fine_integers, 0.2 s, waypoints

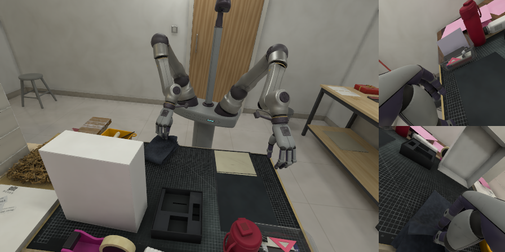R 519 -58 71, 2 1 -100, 100 3 2, 0, tips 16 42 137, 23 57 139, 6 56 139, -12 53 134. L 571 477 161, 1 0 -100, -83 -56 -1, 50, tips 17 -18 137, 25 -84 138, 5 -85 138, -15 -86 134. Camera 1281 368 654, -81 -31 -50, -40 91 7
51911,-5827,7064,21799,22538,250,0,1639,4188,13734,2286,5681,13861,550,5619,13877,-1192,5271,13357,57126,47715,16122,-27745,14711,-183,4994,1666,-1820,13664,2549,-8429,13760,550,-8499,13821,-1489,-8567,13396

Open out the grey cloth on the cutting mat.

50466,-5944,5194,21595,22203,859,0,2131,8013,11796,2090,3223,12663,550,4342,13134,-1236,5256,13356,57127,47714,16126,-27744,14708,-180,4987,1681,-1783,13668,2523,-8455,13762,550,-8416,13750,-1532,-8541,13394
